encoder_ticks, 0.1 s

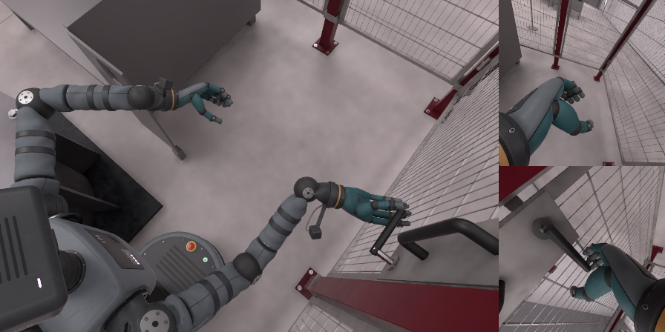R joints 47 13 -6 71 123 70 51, 599 -442 900, 46 -73 50, 14 -50 -85, 67, tips 15 13 124, 22 106 122, 4 83 125, -12 81 121, -28 83 109. L joints 101 55 -102 105 -115 31 -73, 556 85 856, 20 -79 -58, -95 -31 9, 52, tips 15 -13 124, 21 -80 125, 4 -80 126, -12 -81 122, -28 -83 110. Torso joints 516. Camera 293 -282 1576, 23 26 -94, 64 -76 -5
2585,2190,1982,2856,3445,2848,2627,67,15,13,124,22,106,122,4,83,125,-12,81,121,-28,83,109,3201,2674,884,3243,742,2401,1220,52,15,-13,124,21,-80,125,4,-80,126,-12,-81,122,-28,-83,110,516

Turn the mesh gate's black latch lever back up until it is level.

2590,2173,1889,2835,3446,2921,2686,59,15,13,125,22,86,126,4,81,125,-13,81,122,-27,82,109,3204,2681,883,3245,747,2401,1215,52,15,-13,124,21,-80,125,4,-80,126,-12,-81,121,-27,-83,110,515
